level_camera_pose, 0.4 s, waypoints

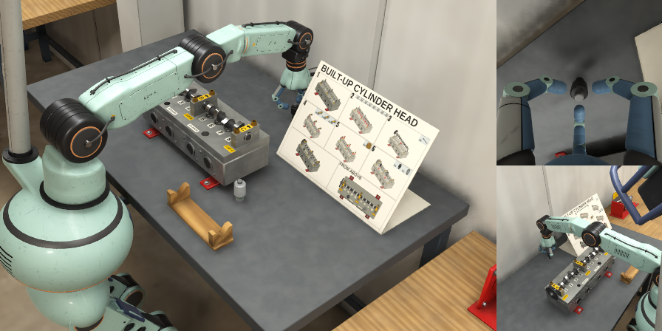R 159 1125 1704, 5 100 4, -37 5 -93, 42, tips 0 -29 133, 25 14 133, -25 15 133. Base. Camera 1988, 1 62 78, 100 -1 0
R540781676505600504463505407042t500500500i500500500m500500500 B500500500

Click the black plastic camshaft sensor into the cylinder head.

R540785676505600504463505407042
